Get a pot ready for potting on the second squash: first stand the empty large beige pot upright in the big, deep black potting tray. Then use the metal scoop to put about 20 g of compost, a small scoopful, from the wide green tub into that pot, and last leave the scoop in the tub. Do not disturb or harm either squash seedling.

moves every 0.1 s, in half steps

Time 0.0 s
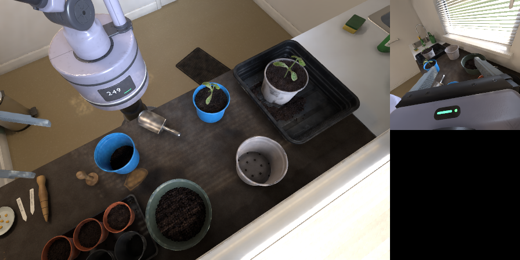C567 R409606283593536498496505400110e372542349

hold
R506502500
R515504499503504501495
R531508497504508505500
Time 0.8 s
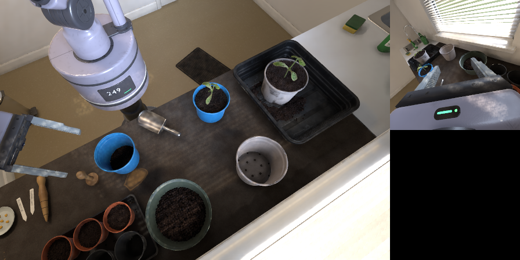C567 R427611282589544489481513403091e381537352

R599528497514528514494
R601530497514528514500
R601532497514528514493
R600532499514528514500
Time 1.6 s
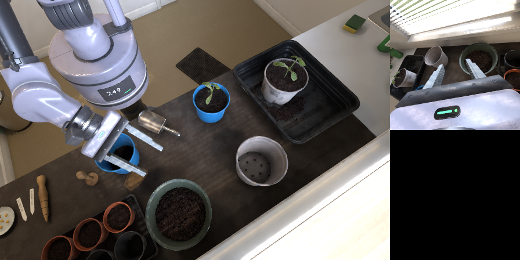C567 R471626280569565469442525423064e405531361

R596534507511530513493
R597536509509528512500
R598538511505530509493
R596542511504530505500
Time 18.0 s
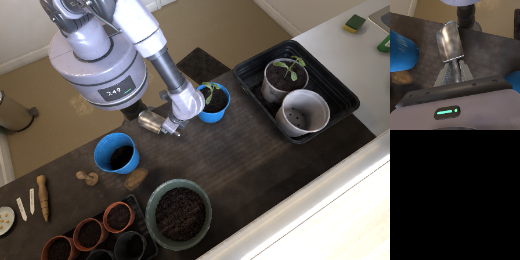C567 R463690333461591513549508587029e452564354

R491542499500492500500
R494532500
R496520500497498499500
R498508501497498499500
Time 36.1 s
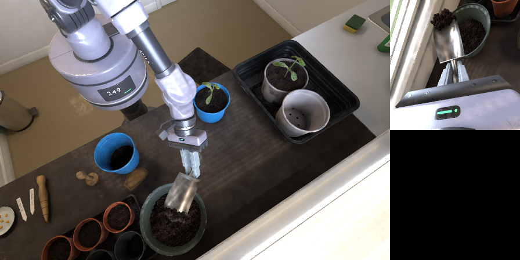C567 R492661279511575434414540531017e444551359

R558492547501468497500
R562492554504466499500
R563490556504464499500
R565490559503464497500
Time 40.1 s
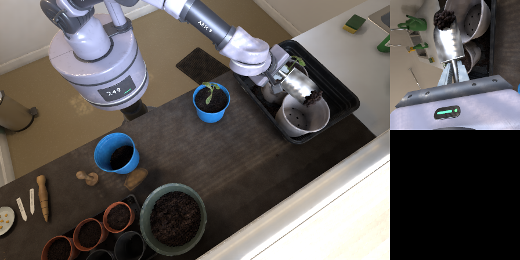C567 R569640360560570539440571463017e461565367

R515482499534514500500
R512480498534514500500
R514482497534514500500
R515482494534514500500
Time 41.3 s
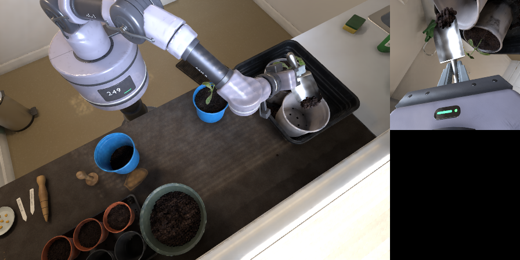C567 R577630354575533558439568541017e463581356

R510492481534516500500
R509494479534514500500
R509494478534514500500
R509496478533514503500
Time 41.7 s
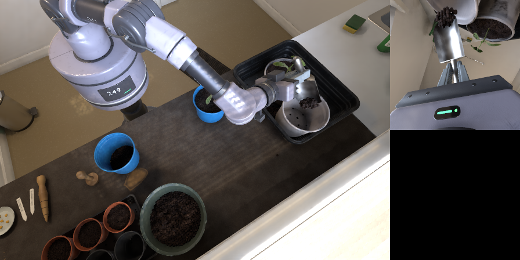C567 R579628350581519555444553564017e463586354

R509498478533514503500
R506500476532516501500
R506502476534516500500
R506502476534514500500
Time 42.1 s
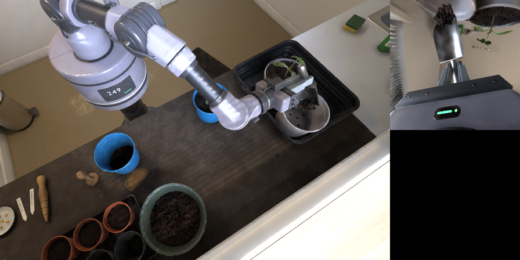C567 R581628345587506549452534581017e463589353

R506504475532514501500
R504506475532514501500
R502506478530514502500
R503506484522510501500
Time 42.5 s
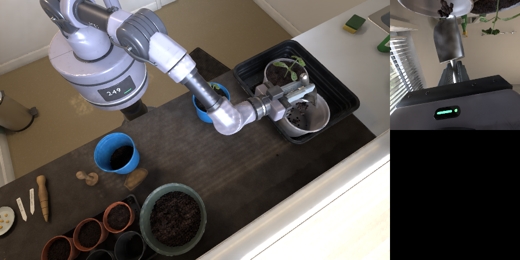C567 R582629340591496540461513591017e463592352

R504504492513506501500
R510502503
R510500509502502499500
R480500482
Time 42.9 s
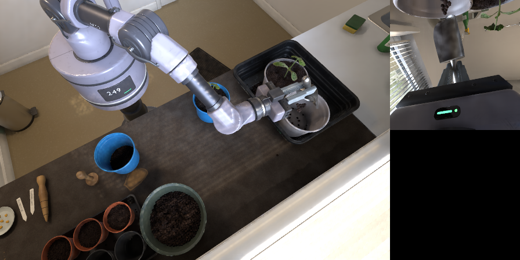C567 R583630339593494537463507593017e464593353

R455500459
R488498490
R533498532
R512502510
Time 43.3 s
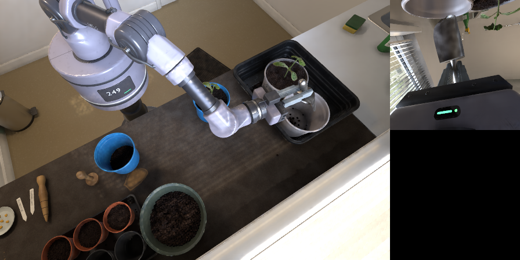C567 R580630337593494537463507593017e463592352

R464500466
R477496479
R524498523
R533502532
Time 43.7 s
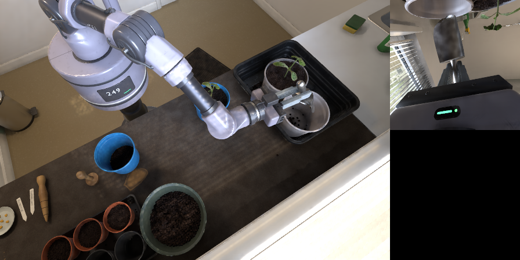C567 R579630336593494537463507593017e463592351

hold
hold
hold
hold
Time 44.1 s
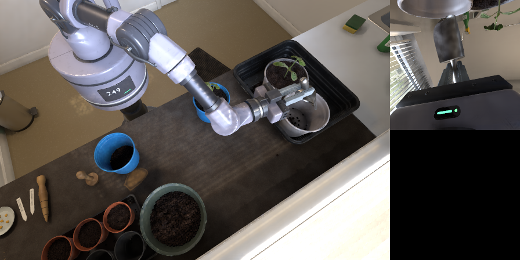C567 R582630338593494537464507593017e463592352

hold
hold
hold
hold
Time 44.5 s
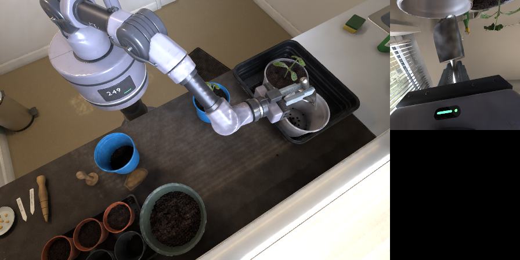C567 R582630338593494537463507593017e463592352

hold
hold
hold
hold
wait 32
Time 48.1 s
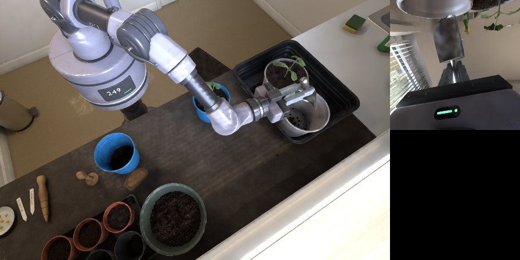C567 R582630338593494537463507593017e463592352

R494494496496498501500
R485488488492498503500
R469482479485496506500
R455476472478492510500
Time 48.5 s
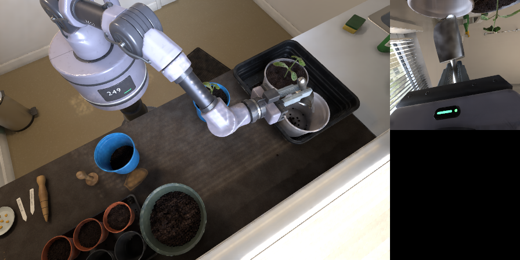C567 R577627335592500539461513591017e461587351

R442476464471490513500
R433482458467490514500
R428494456468490516500
R428504454466490517500
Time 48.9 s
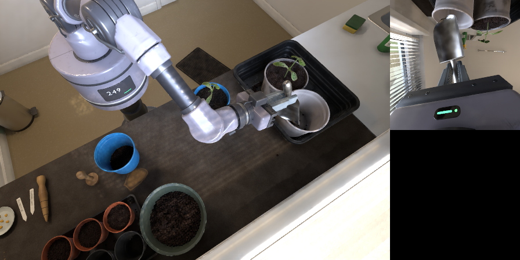C567 R564624328589517542454527585017e452575347

R430512454466490517500
R430518455466490519500
R428522456466490519500
R428524456466490519500
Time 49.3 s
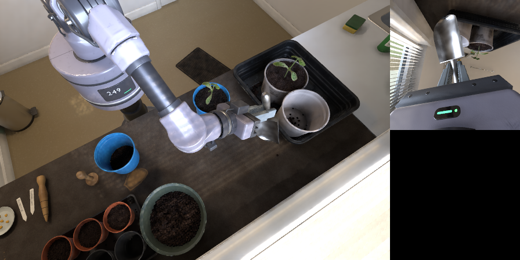C567 R547629317581542540443541571017e445567344

R430526454466492519500
R430526454466492519500
R430526454466490519500
R427526452467490521500
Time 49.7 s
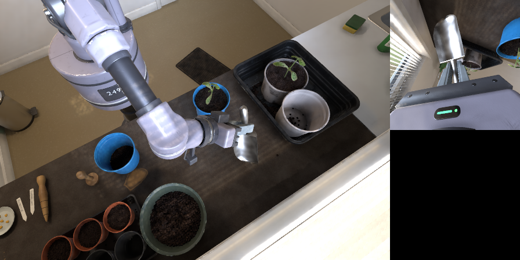C567 R531634307572561533433548557017e439562343

R427526452467490521500
R428524450466490519500
R428526450466490519500
R428526450467490521500
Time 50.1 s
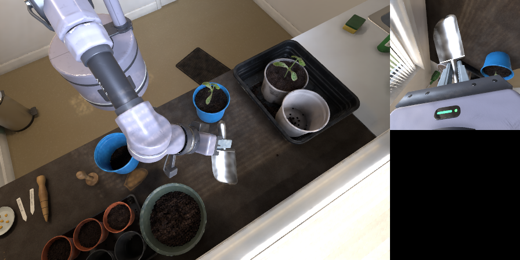C567 R515640296561577521423550540017e434557343

R428526450467492521500
R429524447465492519500
R427526448465490521500
R427526446467490521500
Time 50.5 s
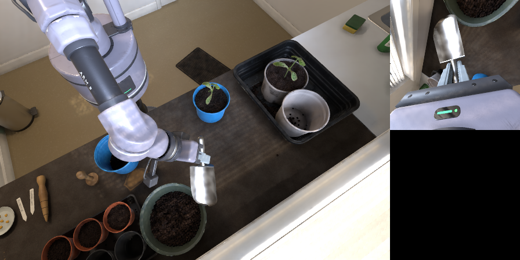C567 R499646286548588505414546522017e430553344

R426530444467490521500
R424534445467490521500
R426538444469492520500
R431546445471492519500
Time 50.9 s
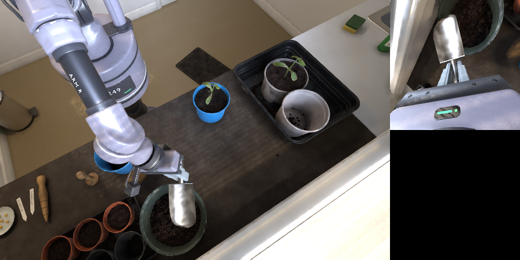C567 R485652275537592490408538508017e426551343

R443556449478492517500
R461562457486494514500
R477566466495496508500
R491564476500498504500
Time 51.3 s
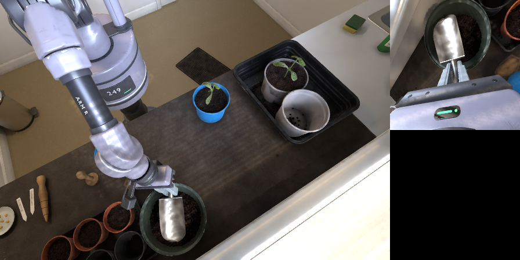C567 R475667266528594483404529500017e426558338

R498556484503500503500
R501544491503500501500
R500528496
R501516497500500500500
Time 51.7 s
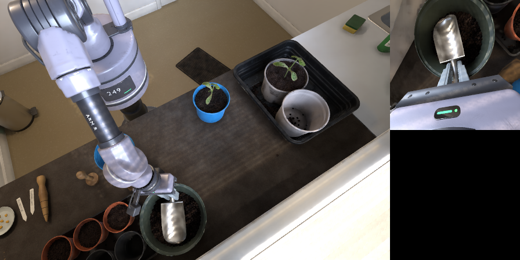C567 R475675264527595485404528501017e428566333

hold
hold
hold
hold
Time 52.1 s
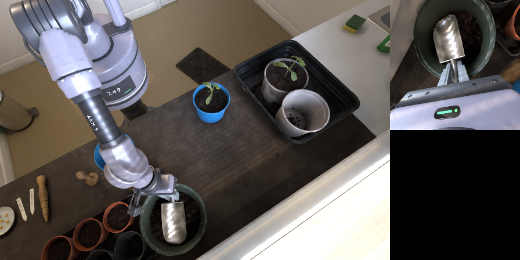C567 R476676263527595485404528501017e428567333

hold
R499502498500500500517
hold
hold
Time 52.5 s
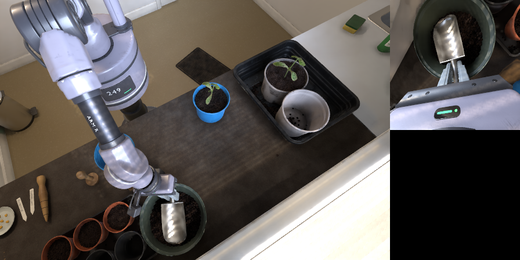C567 R476676263527595485404528501018e428567333

hold
hold
hold
R499496503
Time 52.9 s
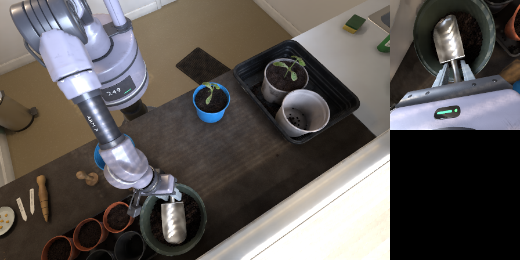C567 R476676263527595485404528501034e428567333

R497486503
R494472502
R489452504
R486436507
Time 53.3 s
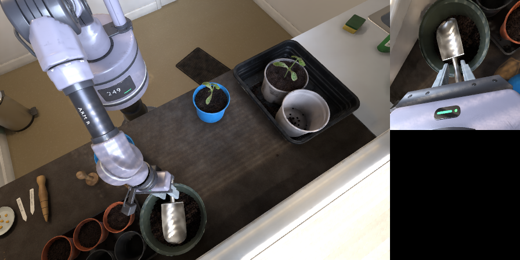C567 R474670264527595485404528501034e426562335

R484424508
R486422507
R488428507
R489438506
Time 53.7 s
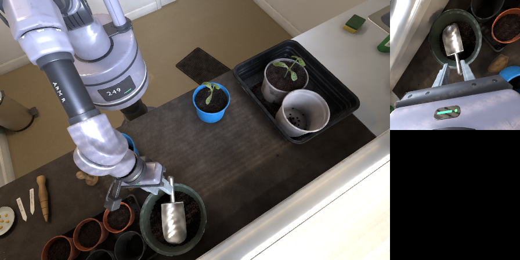C567 R471654266528595484404528501034e422552341

R493456505
R497474503
R498488501
hold
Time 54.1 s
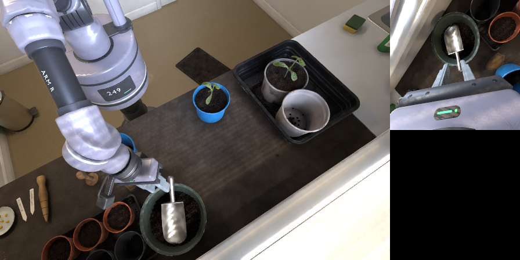C567 R470647266527595485404528501034e421549343

hold
hold
hold
hold
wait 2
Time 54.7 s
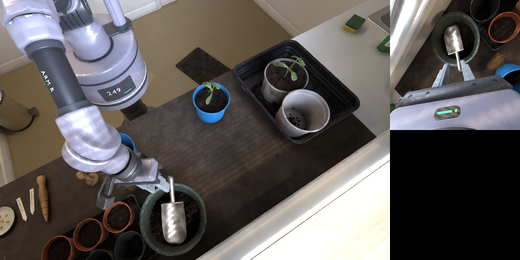C567 R470647266527595485404528501034e421549343

hold
hold
hold
hold
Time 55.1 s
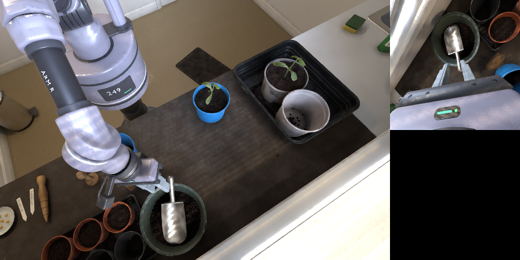C567 R470647266527595485404528501034e421549343

hold
hold
hold
hold
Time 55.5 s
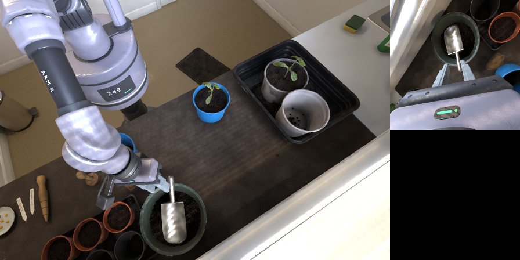C567 R470647266527595485404528501034e421549343

done
